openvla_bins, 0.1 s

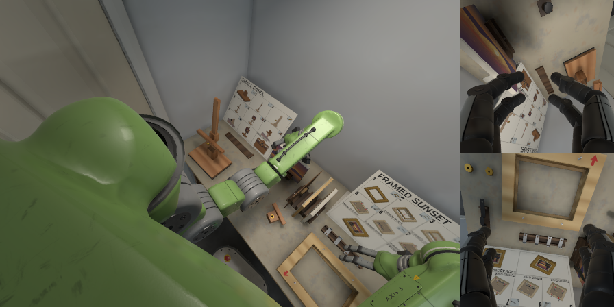R 425 361 538, 0 57 82, -75 -55 38, 126, tips 18 -74 147, 18 74 147, -18 74 147, -18 -74 147. L 220 -13 754, -28 29 91, -94 10 -32, 36, tips 19 26 147, 18 -26 146, -18 -26 146, -18 26 146. Base. Head 42 55. Camera 858, 0 -57 -82

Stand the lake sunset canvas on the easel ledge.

128 128 128 128 128 128 255 128 128 128 128 128 128 128 128 128 128 128 128 148 135 126 132 123 116 75 128 128 128 128 128 128 128 128 128 128 128 128 128 128 128 128 128
